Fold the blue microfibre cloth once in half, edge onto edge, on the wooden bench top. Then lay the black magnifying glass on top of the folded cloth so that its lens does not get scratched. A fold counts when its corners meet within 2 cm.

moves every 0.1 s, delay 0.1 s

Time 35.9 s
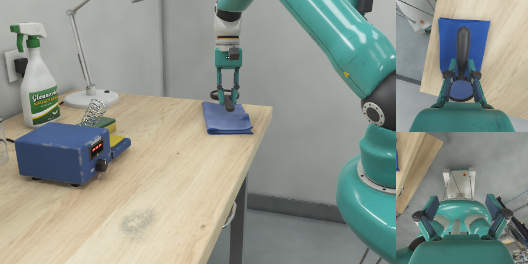C521 R601544535500600500588500548096e666472506 L522579528501598483400500494020e543495474

L500515500
L500514499
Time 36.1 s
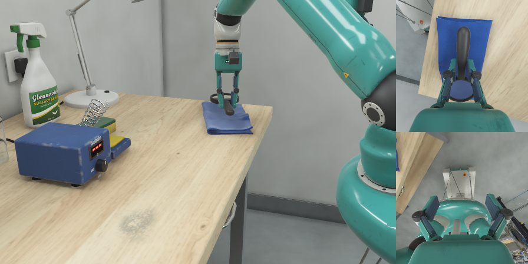C521 R601544535500600500588500548096e666472506 L522582528501598482400500494020e542497475

L500511499
L500509499
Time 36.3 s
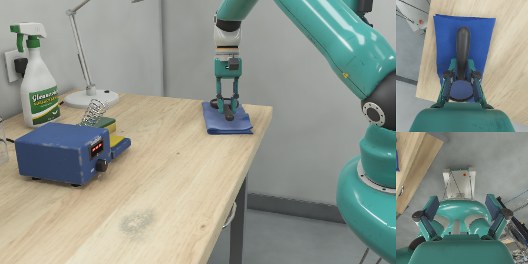C521 R601544535500600500588500548096e666472506 L522585528501598482400500494020e541498476

L500507499
hold
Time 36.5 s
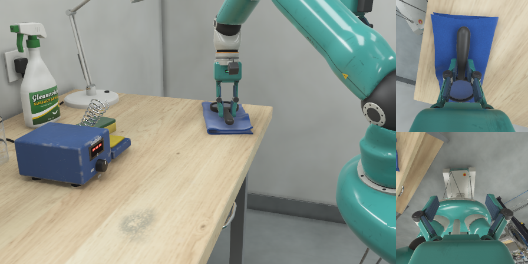C521 R601544535500600500588500548096e666472506 L522588528501598482400500494020e541499477

hold
hold
